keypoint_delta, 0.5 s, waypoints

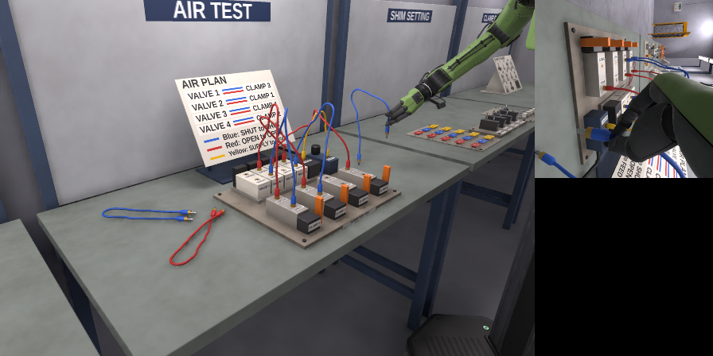R 438 325 1286, -70 65 31, -42 -2 -91, 0, tips 20 39 125, 21 57 126, 6 32 89, -10 43 110. Base. Camera 1361, 0 39 92, 100 0 0

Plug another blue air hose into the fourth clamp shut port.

R502517483504488522497488516t500506498i499492497m500501502r500498499 B500500499
